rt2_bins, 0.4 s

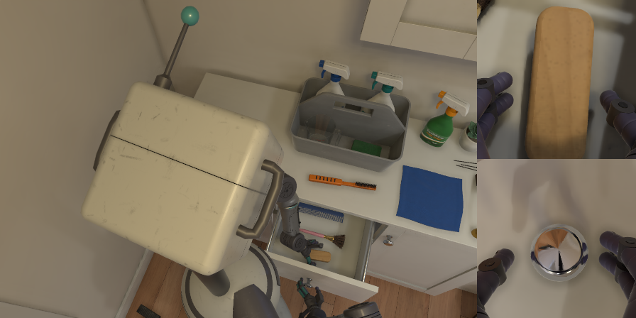R 232 -56 662, 30 75 -59, -62 62 47, 54, tips 0 -33 96, 8 32 96, -8 33 97. L 316 33 604, 42 -30 -86, -58 -81 0, 55, tips 0 34 96, 8 -33 97, -8 -33 97. Camera 15 -192 1973, 15 45 -88, 90 -44 -7

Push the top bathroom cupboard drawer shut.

0 128 128 128 128 128 128 88 128 128 128 128 128 128 128 128 128 126 137 186 128 130 126 84 128 128 128 128 128 128 128 128 128
